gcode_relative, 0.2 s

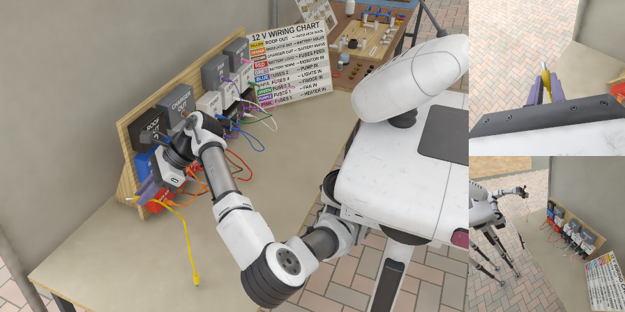R 675 220 377, 51 52 -69, 72 -70 0, 16. Base. Camera 116 751 1051, 39 -69 -61, -88 -46 -4

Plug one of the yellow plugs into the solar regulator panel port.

G91 G1 X0.0 Y0.0 Z0.0 A0.0 B0.0 C0.0 S0.3
